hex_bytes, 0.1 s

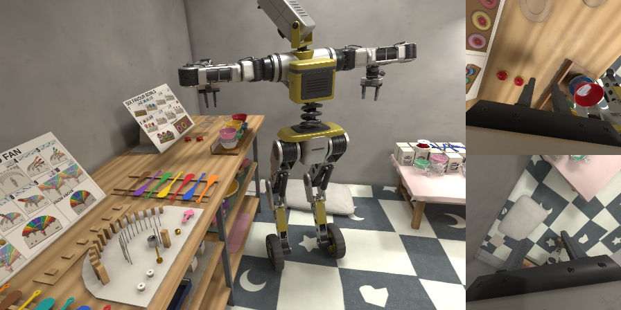R 796 486 1687, 1 100 0, 60 0 -80, 68. L -153 387 1475, 0 100 0, 100 0 1, 32. Base. Camera 552, -4 43 90, 100 9 0

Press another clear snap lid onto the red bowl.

7FE8088018008008006288057FF7FD800800800B4A867806845
